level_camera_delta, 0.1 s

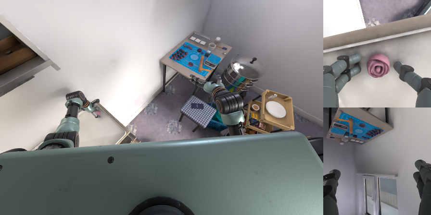R 237 459 403, -7 42 90, -100 0 -7, 126, tips 0 -75 146, 12 74 147, -12 74 147. L -508 786 332, 0 100 0, 58 0 -82, 57, tips 0 38 145, 12 -37 146, -12 -36 147. Base. Camera 1658, 0 90 44, 100 0 0

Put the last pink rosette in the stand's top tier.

Rt500500500i500500500m500500500 L500500500500500500484t500490500i500510500m500510500 B500500500
